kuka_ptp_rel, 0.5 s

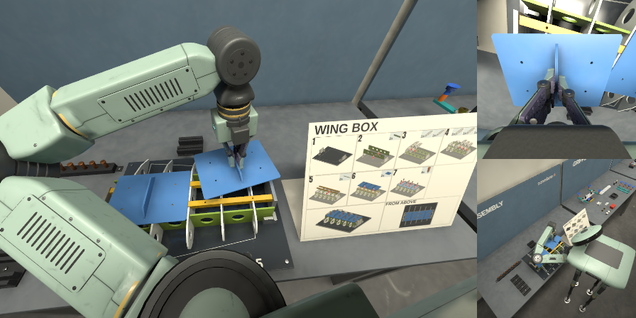R joints -50 106 60 129 59 101 -88, 523 -104 133, 1 0 -100, -4 100 0, 3. Torso joints 605. Base. Head -17 49. Camera 231 -23 482, 63 -20 -75, -30 -96 0

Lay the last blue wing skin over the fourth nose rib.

PTP_REL {A1 -8.35, A2 -0.48, A3 -1.30, A4 9.02, A5 -1.99, A6 -3.68, A7 11.95}
GRIP(0.0)
